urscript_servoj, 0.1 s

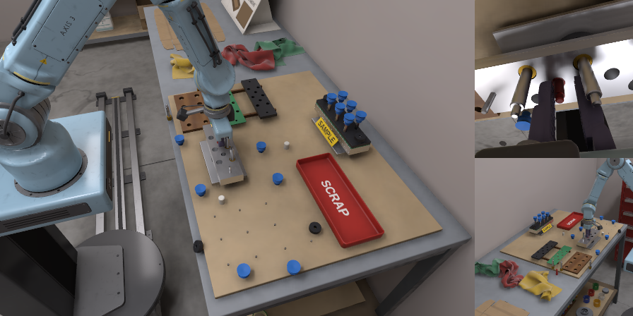R joints 4 40 9 122 -23 22 14, 487 24 82, 0 1 -100, 0 -100 -1, 19. Torso joints 530. Base. Camera 368 -617 683, 18 66 -73, 96 -27 -2
servoj([0.0743, 0.7002, 0.1652, 2.1270, -0.4065, 0.3901, 0.2424])
rq_move(188)
set_torso([0.530])
set_base([0.000, 0.000, 0.0000])

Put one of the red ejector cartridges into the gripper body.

servoj([0.0758, 0.7002, 0.1646, 2.1263, -0.4075, 0.3910, 0.2410])
set_base([0.000, 0.000, -0.0001])
